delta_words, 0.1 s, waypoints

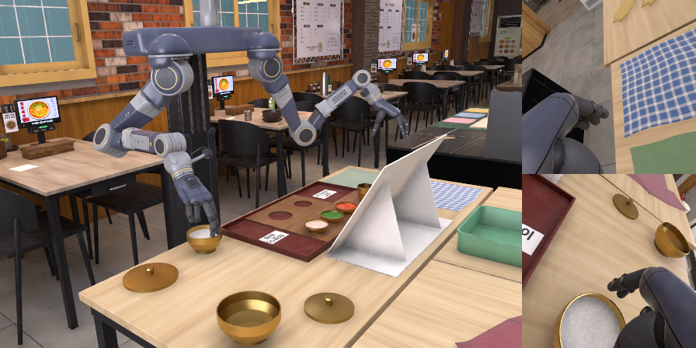R -174 473 1131, 0 100 1, 64 0 -77, 96, tips 15 -12 123, 24 105 124, 6 106 125, -10 40 66, -22 39 60. L 481 363 1711, 0 100 0, -94 0 35, 96, tips 15 12 123, 21 -106 124, 4 -106 125, -13 -107 122, -28 -104 102. Base. Camera 547, -1 28 96, 100 4 0

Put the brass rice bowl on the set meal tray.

R right 4 down 6t500500500i500500500m500500500r500500500l500500500 L right 1 away 1 B501500500
